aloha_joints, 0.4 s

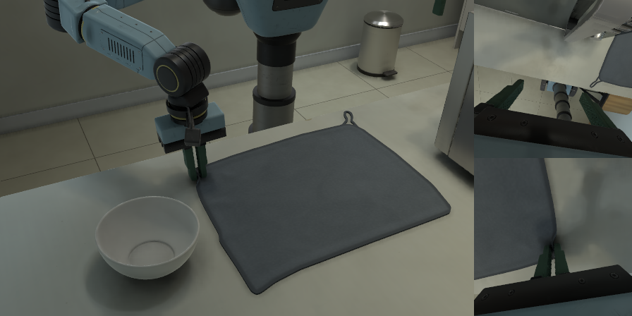R joints 90 70 -98 99 -87 79 -149, 429 -398 1033, 1 8 -100, -5 -100 -8, 8. L joints 111 43 -87 104 110 -103 64, 407 190 1251, 0 0 -100, 0 -100 0, 110. Torso joints 388. Camera 1168 -666 1621, -74 35 -58, 42 91 0
[1.941, 0.743, -1.510, 1.816, 1.919, -1.800, 1.122, 1.00, 1.570, 1.225, -1.715, 1.726, -1.525, 1.385, -2.598, 0.07, 0.388]

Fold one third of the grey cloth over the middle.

[1.941, 0.738, -1.511, 1.807, 1.918, -1.802, 1.119, 1.00, 1.547, 1.204, -1.725, 1.721, -1.526, 1.365, -2.584, 0.03, 0.388]
